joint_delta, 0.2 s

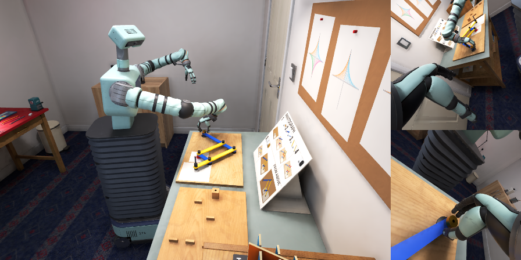R joints 77 23 -75 55 147 -104 -75, 475 -30 54, 0 0 -100, -87 50 0, 37, tips 13 15 104, 18 64 106, 3 64 105. L joints 20 85 5 106 139 -93 -9, 420 369 273, 0 0 -100, -50 87 0, 81, tips 13 10 103, 18 -89 104, 3 -90 105. Torso joints 249. Base. Camera 344 -1304 734, 5 88 -46, 100 -8 -5

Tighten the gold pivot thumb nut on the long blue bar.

R500500500500499501501490t500505500i500494500m500495500
